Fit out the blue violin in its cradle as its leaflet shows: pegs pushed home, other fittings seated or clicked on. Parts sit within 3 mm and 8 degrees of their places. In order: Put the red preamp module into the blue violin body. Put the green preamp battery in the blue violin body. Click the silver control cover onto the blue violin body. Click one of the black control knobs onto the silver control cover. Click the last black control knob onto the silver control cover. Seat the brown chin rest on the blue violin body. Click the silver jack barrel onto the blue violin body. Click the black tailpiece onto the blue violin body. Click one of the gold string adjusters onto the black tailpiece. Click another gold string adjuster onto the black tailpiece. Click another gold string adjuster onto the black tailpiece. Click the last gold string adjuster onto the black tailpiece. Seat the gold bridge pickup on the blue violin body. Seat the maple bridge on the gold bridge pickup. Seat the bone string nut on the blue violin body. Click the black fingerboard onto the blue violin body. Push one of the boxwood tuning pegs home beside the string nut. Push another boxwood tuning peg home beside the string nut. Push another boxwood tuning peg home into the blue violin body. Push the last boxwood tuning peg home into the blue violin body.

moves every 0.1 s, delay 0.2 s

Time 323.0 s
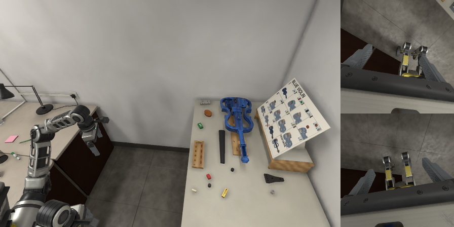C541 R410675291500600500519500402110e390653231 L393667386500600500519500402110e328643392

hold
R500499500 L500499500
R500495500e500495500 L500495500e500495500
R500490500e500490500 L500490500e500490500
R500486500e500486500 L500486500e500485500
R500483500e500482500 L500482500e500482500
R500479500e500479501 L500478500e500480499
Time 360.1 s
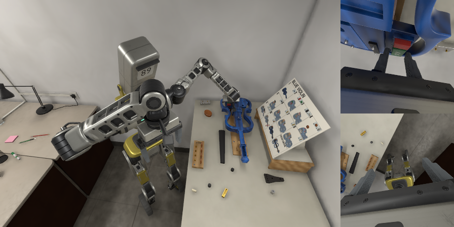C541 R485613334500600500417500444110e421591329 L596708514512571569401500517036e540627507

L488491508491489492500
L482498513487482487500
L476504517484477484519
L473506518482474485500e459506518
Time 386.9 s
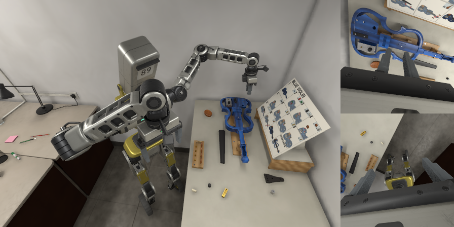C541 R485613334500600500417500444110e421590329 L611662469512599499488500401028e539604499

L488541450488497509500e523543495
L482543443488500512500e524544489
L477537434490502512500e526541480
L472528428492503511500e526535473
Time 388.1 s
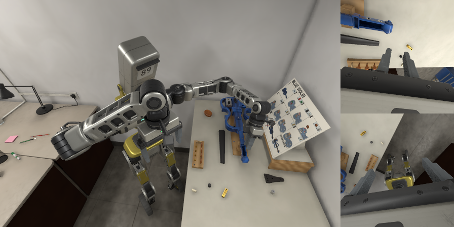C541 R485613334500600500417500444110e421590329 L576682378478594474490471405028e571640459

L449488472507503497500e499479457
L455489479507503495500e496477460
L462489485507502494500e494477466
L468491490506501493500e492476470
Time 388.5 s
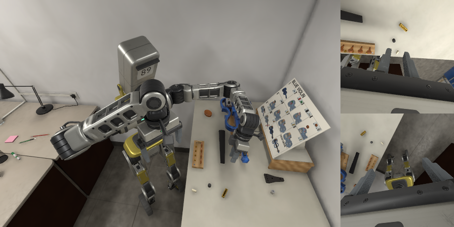C541 R485613334500600500417500444110e421590329 L555678363478596484484480403028e572634443

L474493494505500492500e491477476
L479494496505499492500e490478479
L484495498504499493500e491481484
L488496499503499494500e492485488
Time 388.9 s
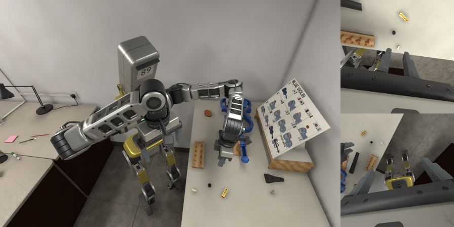C541 R485613334500600500417500444110e421590329 L540673358490599495481493402028e568621427

L492498500502499495500e494489491
L495498500501500497500e495491494
L497499500501500499500e498497497
Le499500498
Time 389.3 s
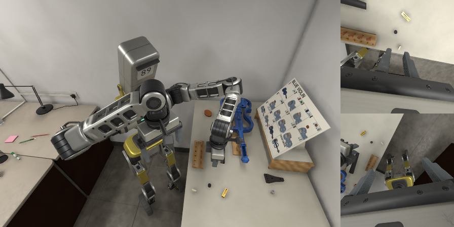C541 R485612334500600500417500444110e421590329 L535672357499600499483499402028e565616423

L500500500500500500500
L500500500
hold
L500504500500500500506
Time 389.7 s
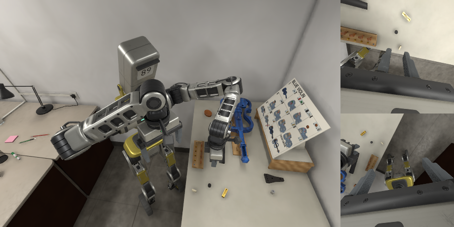C541 R485613334500600500417500444110e420590329 L534672357500600500483500402028e565615423

L500513501
L500524501
L501533501
L501539501
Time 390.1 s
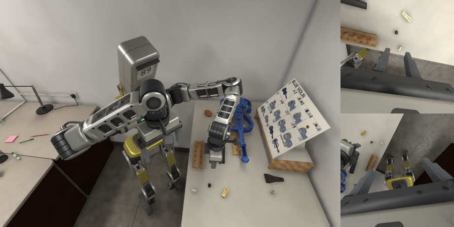C541 R485613334500600500417500444110e420590329 L534678357500600500483500402034e565618422

L500540501
L499540501e501515495
L500540501e500515494
L500540501e500515495
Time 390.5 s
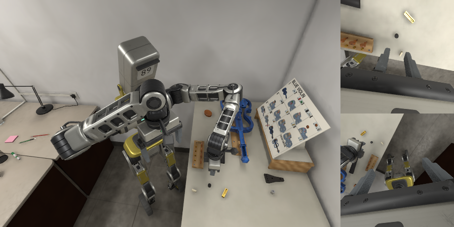C541 R485613334500600500417500444110e420590329 L534693358500600500483500401034e566624421

L500540501e499517494
L500539501
L500539501
L500537501
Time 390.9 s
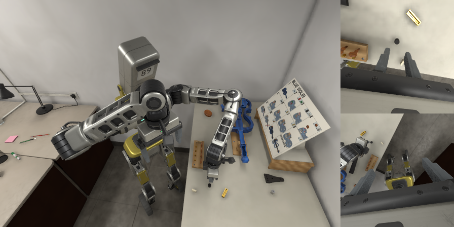C541 R485613334500600500417500444110e421590329 L534713358500600500483500401034e566633418

L500532501
L500526500
L500520500
L500515500
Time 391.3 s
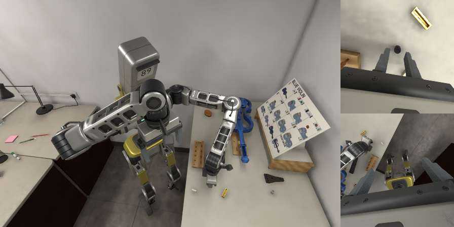C541 R485612334500600500417500444110e421590329 L534728359500600500483500401034e565641416

L500508500
L500503500500500499466
hold
hold
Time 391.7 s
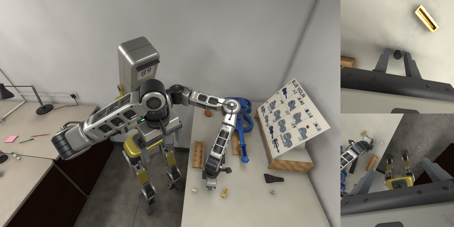C541 R485613334500600500417500444110e421590329 L534732358500600500483500401029e565644415

hold
L500497500
L500487500e502491503
L501478503e504484506
L505475512
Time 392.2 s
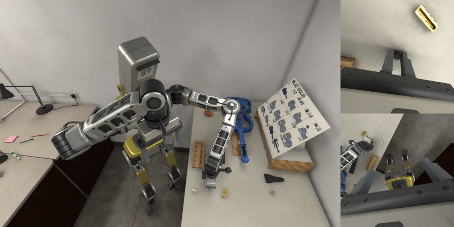C541 R485613334500600500417500444110e421590329 L534731359501600500483500401017e565642415

L510478523
L515483535
L519488546
L521490550
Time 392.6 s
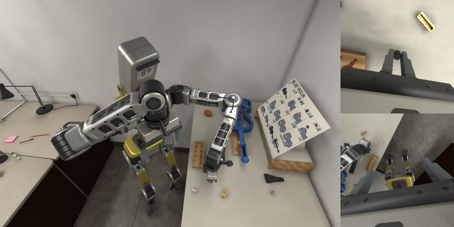C541 R485613333500600500417500444110e421590329 L537721366501600500483500401017e569636427

L522490551e506494559
L522490551
L521490551
L522490551
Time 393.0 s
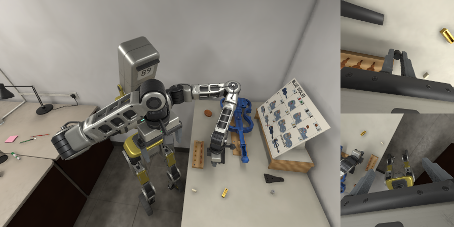C541 R485612334500600500417500444110e421590329 L546716388501600500483500401017e572634454

L522490551
L522490551
L522489551
L523490552
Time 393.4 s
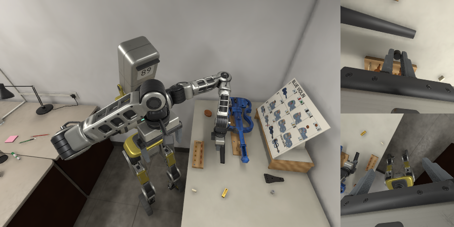C541 R485613334500600500417500444110e421590329 L555711411500600499483500401017e562639484

L523490552e456518549
L523490552
L523490551
L523490552e462509524
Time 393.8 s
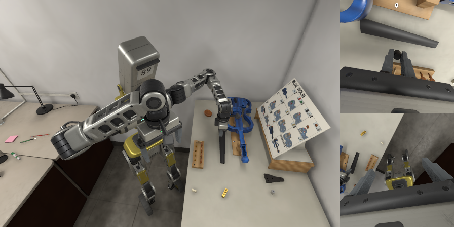C541 R485613334500600500417500444110e421590329 L564706434500600499483499402017e542646506

L523489552
L523489552
L523490552e476502511
L522490551
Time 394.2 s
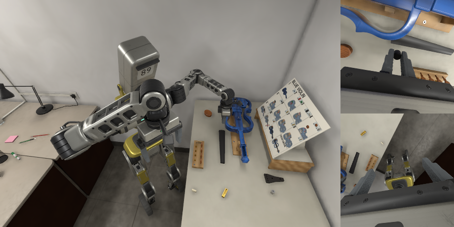C541 R485612334500600500417500444110e420590329 L573702457500600499483499402017e527648514

L522489551
L523489552501500499500
L523490552e495498502
L522490551e501498500
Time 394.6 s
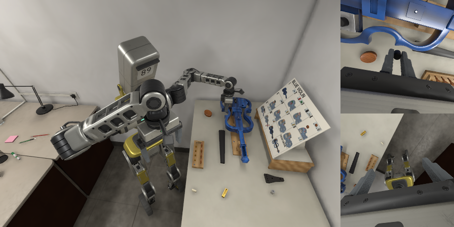C541 R485613334500600500417500444110e420590329 L583697480500600499483499402017e520647517

L522491550e505495499
L522494549e508494498
L520501543e509496497
L514515529e507501497
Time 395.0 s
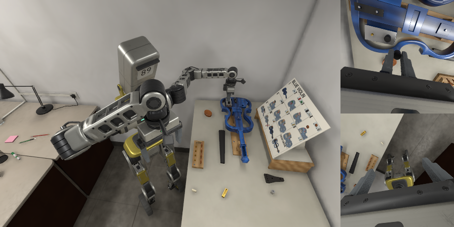C541 R485612334500600500417500444110e420590329 L591693503500600499483499402017e521646517

L508524515e506506497
L504522506
L502515501
hold
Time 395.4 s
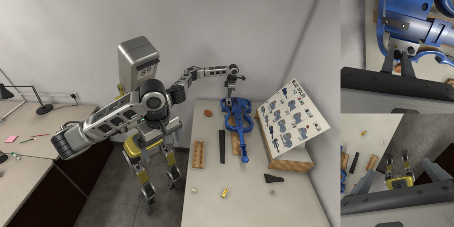C541 R485612334500600500417500444110e420590329 L596700515501600500483500402017e524648516

hold
L500500500
hold
hold
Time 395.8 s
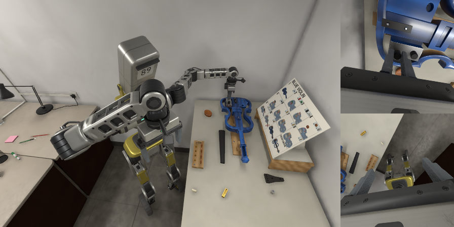C541 R485613334500600500417500444110e420590329 L596703515501600500483500402017e523648516

L500501499
L500502499
L500502499
L500503500
L500504500
L500504500
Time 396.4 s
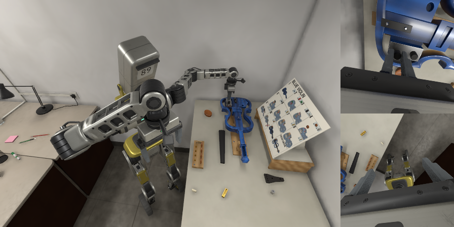C541 R485613334500600500417500444110e420590329 L596703514501600500483500402017e523648516

L500504500
L500505500
L500505500
L500504500
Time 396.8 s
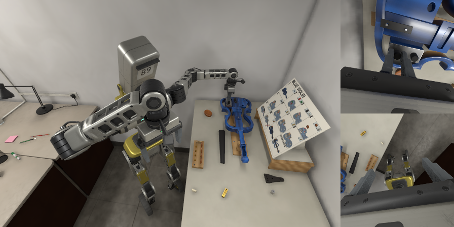C541 R485613334500600500417500444110e420590329 L596705514501600500483500402017e524649516

L500505500
L500505500
L500505500
hold
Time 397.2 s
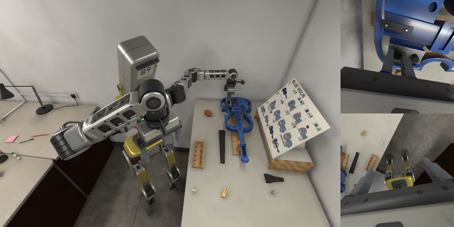C541 R485612334500600500417500444110e420590329 L596706514501600500483500402017e524649516

hold
L500503500
L500501500500500501515
L500501500500500501511
L501499500
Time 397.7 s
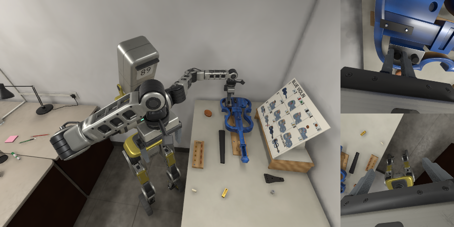C541 R485613334500600500417500444110e420590329 L596706514501600500483500402032e524649516

L500490500
L498482499500501500500
L489480497500508500500
L477482495500518500540
